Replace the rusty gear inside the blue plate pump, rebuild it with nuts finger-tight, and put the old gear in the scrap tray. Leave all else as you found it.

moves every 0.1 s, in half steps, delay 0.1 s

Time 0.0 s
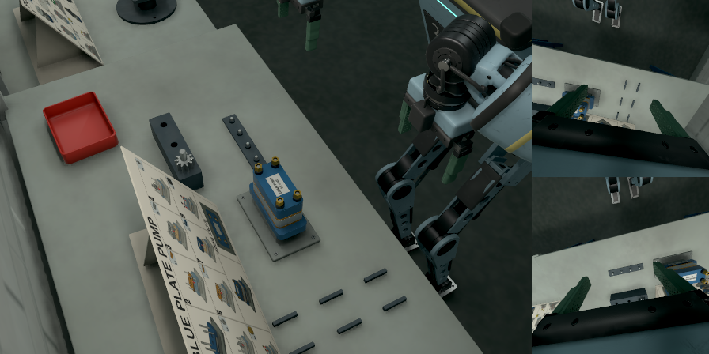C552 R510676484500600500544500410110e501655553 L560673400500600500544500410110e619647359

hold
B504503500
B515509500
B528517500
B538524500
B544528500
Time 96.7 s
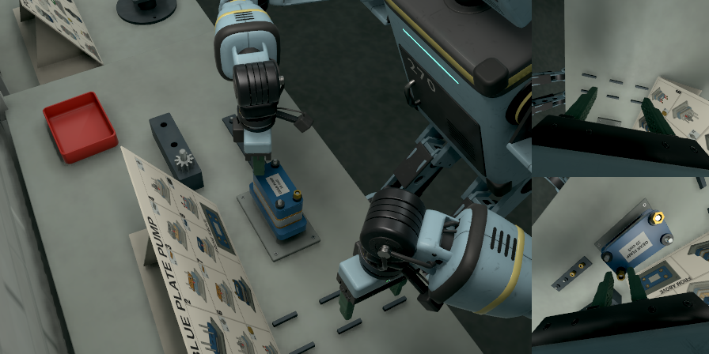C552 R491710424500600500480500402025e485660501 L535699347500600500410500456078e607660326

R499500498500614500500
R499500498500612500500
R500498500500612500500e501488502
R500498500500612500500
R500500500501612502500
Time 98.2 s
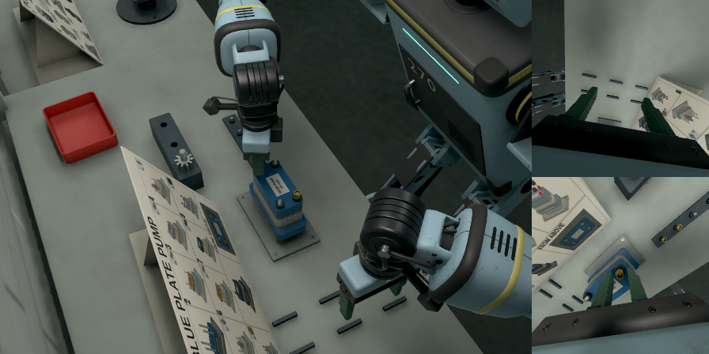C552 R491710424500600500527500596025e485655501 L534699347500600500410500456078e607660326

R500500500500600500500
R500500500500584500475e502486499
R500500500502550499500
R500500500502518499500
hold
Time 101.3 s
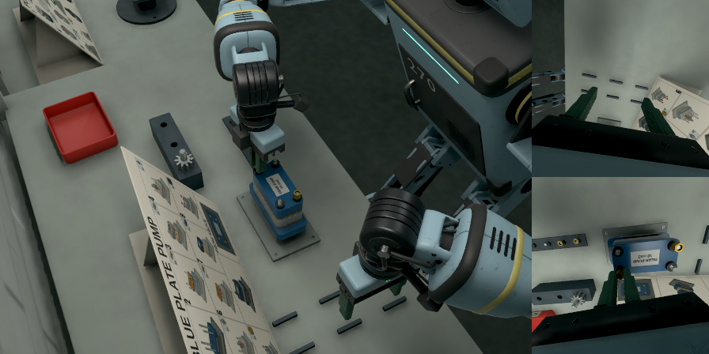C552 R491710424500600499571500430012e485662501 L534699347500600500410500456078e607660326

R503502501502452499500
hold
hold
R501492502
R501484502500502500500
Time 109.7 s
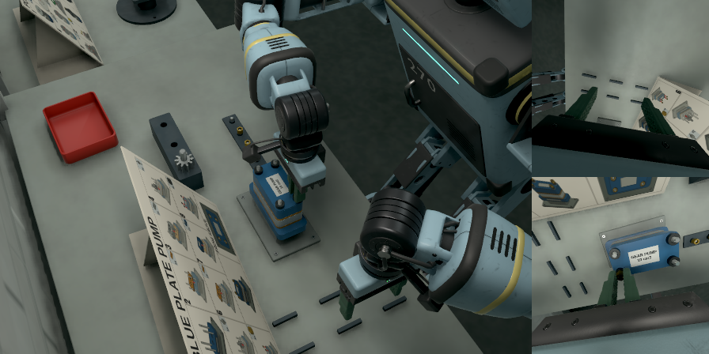C552 R509712408500600500440500580012e492659483 L534699347500600500410500456078e607660326

R501500502500384500500
R501500502500386500500
R499500503500384500500
R499500503500384500500
R499500503500386500500
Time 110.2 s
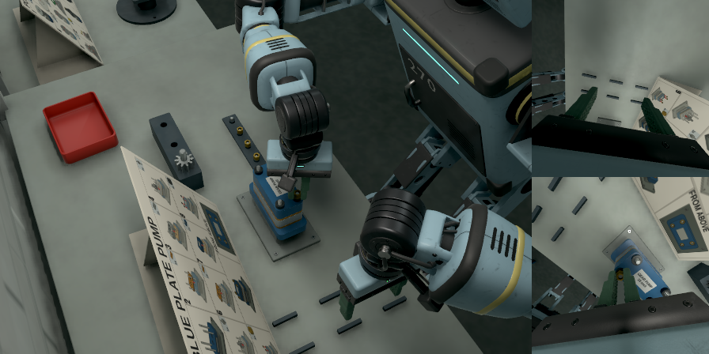C552 R509712407500600500402500483012e492661483 L535699347500600500410500456078e607660326

R497500503500386500500
R497500503501386502500
R496500502501388502500
R496500502500386500500
R496500502500386500500
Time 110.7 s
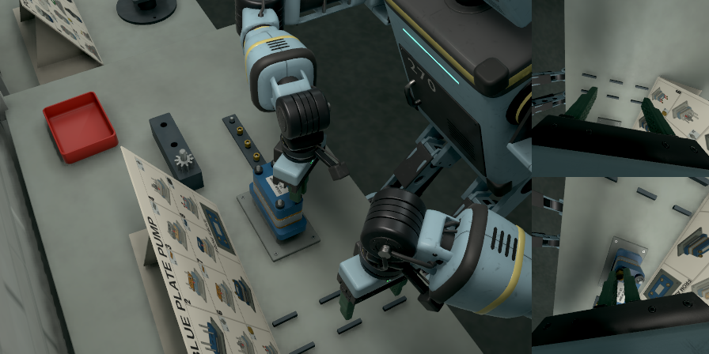C552 R509711407500600500470500405012e492662483 L535699347500600500410500456078e607660326

R496500502501388502500
R496500502501386502500
R496500502500386500500
R496498500500384500500
R496498500500390500500
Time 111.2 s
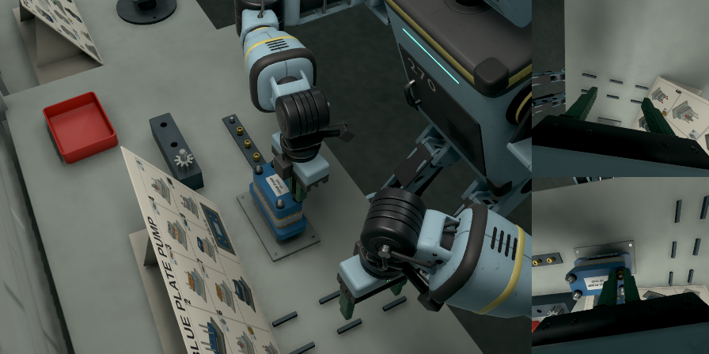C552 R509711407501600500570500428012e492663483 L535699347500600500410500456078e607660326

R496498500500400500500
R497498499498420501514
R497498499498452501513
hold
hold
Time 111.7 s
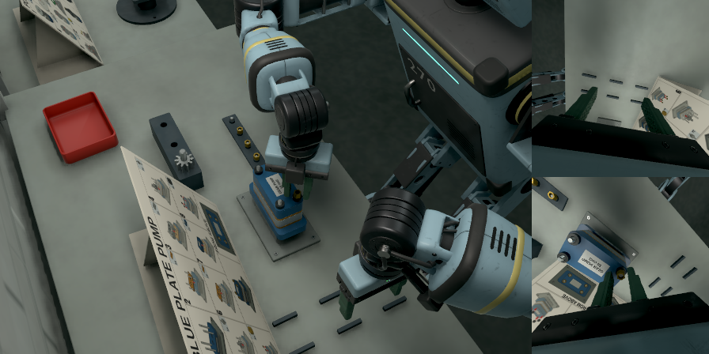C552 R509711407500600500598499480025e492663483 L534699347500600500410500456078e607660326

hold
hold
R500500500500548500500
R500500500500594500500e501490497
R500500500500610500500
R500500500500612500500
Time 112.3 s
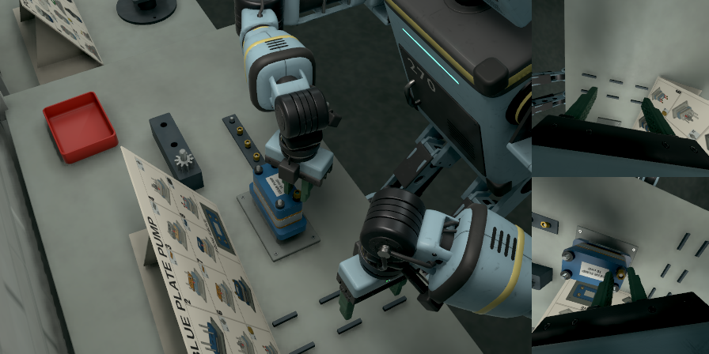C552 R509711407500600500572500431025e492662483 L534699347500600500410500456078e607660326

R500500500500612500500
R498500501500614500500
R500502500500614500500
R500502500500612500500
R500500500500612500500
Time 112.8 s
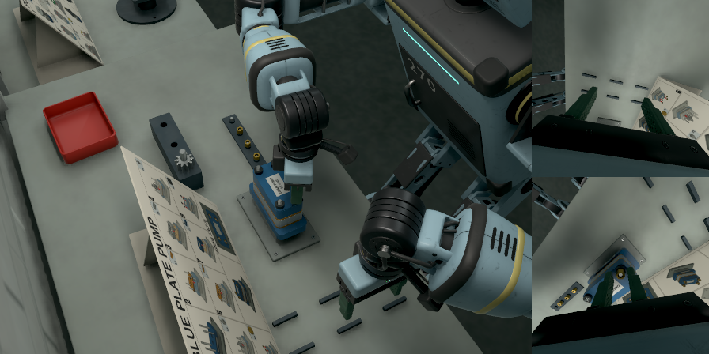C552 R509711408500600500474500403025e492662483 L534699347500600500410500456078e607660326

R500500500500612500500
R500502500500614500500
R502502499500612500500
R500500500500612500500
R500500500500612500500e500490500
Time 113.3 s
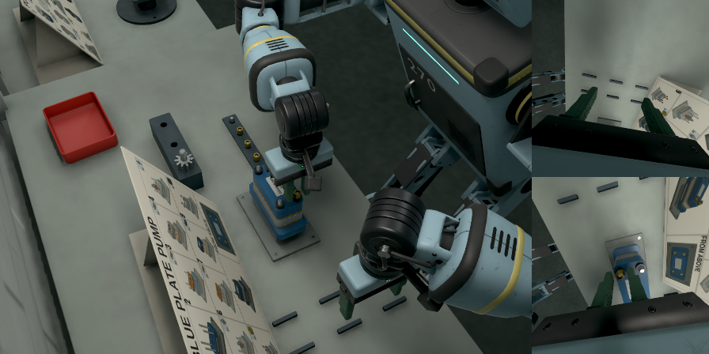C552 R509712408500600500403500476025e492661482 L534699347500600500410500456078e607660326

R500500500500614500500
R500500500500614500500
R500500500500612500500
R500500500500612500500
R500500500501614502500
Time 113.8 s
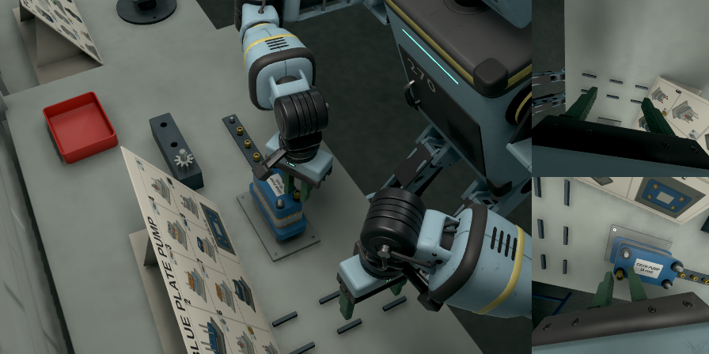C552 R509712408500600500433500574025e492659483 L534699347500600500410500456078e607660326

R500500500501612502500
R502500499500612500500
R500500500500612500500
R500500500500610500500
R500500500500600500500
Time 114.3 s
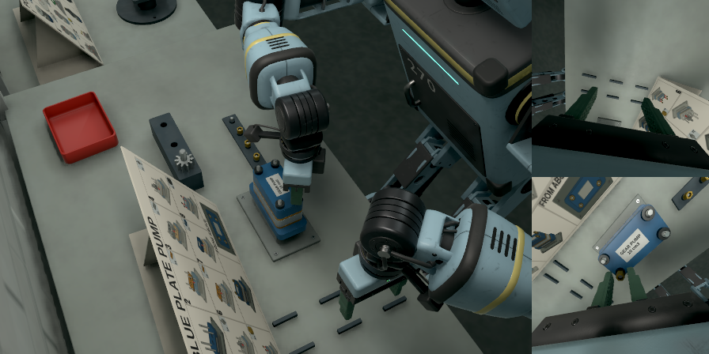C552 R509712408500600500531500595025e492658483 L534699347500600500410500456078e607660326

R500502500500584500475
R500500500500552500500
hold
hold
hold
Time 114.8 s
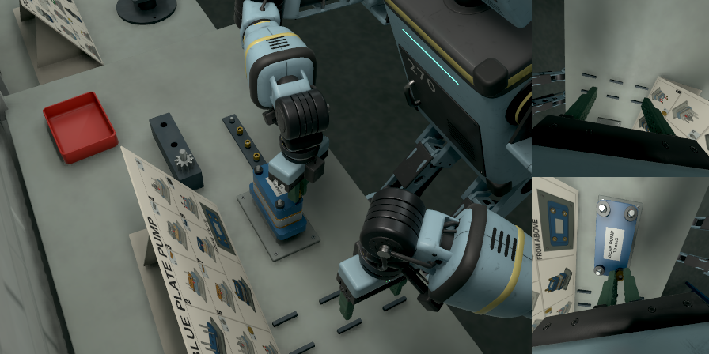C552 R509712408500600500566500575012e492658483 L534699347500600500410500456078e607660326

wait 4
R501498502
hold
hold
R500498500500454500500
R500498500500406500500
R498498501500388500500
R499498503500388500500
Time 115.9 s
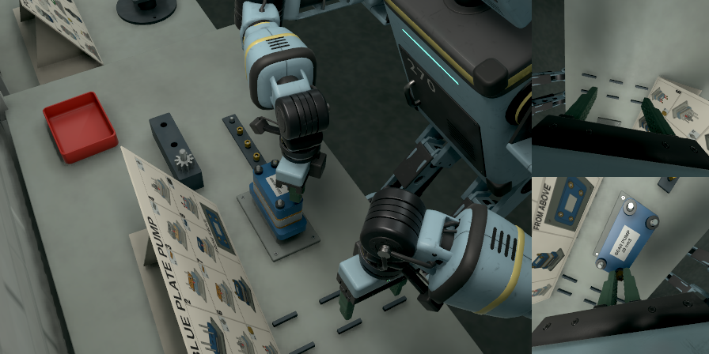C552 R509712408500600500517500599012e492659483 L534699347500600500410500456078e607660326

R499498503500386500500
R499498503500388500500
R499498503500388500500e500498500
R499498503500388500500
R499498503500386500500
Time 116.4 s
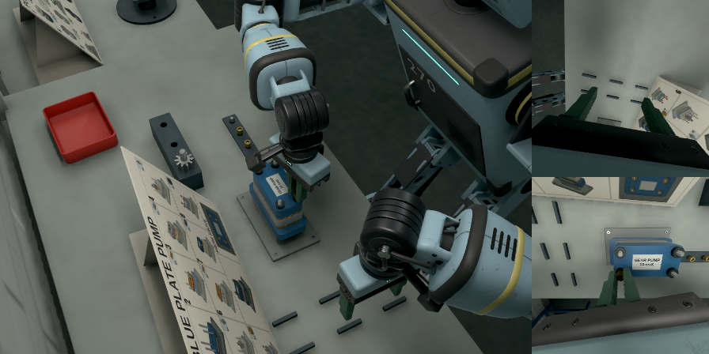C552 R509712408500600500422500562012e492660483 L535699347500600500410500456078e607660326

R499498503500386500500
R499498503500386500500
R499498503500386500500
R499498503500390500500
R497498503501390502500
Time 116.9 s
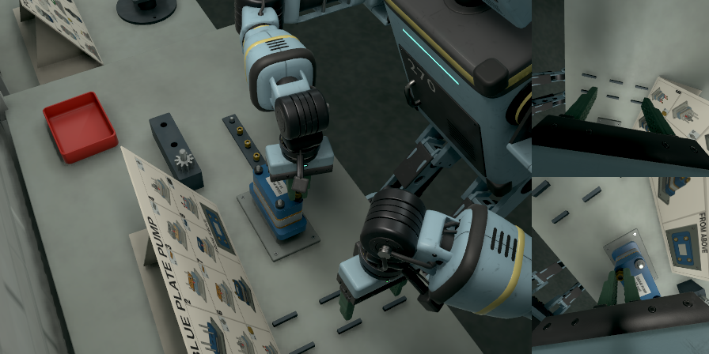C552 R509712407500600500408500461012e492661483 L535699347500600500410500456078e607660326

R497498503501388502500
R496498502500388500500
R496498502500386500500
R496498502500388500500
R496498502501388502500
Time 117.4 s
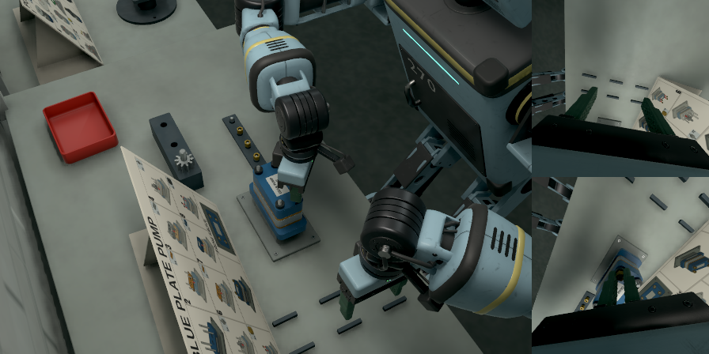C552 R509712407501600500490500400012e492662483 L535699347500600500410500456078e607660326

R496498502501388502500
R496498502500388500500
R496498502500388500500
R498498501500390500500
R498498501500400500500
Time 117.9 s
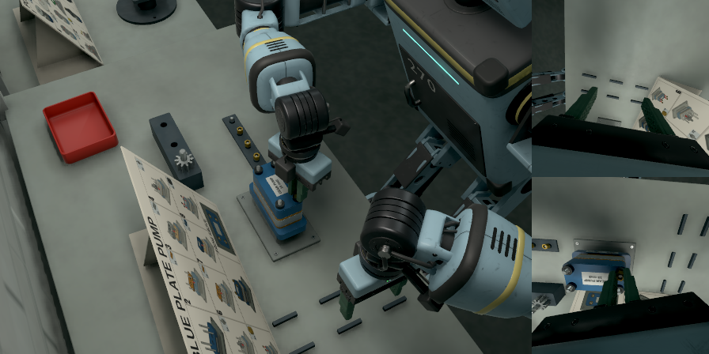C552 R509712407501600500582500443012e492663482 L535699347500600500410500456078e607660326

R498498501498418501514
R498498501498450501513
R498498501500480500500
hold
hold
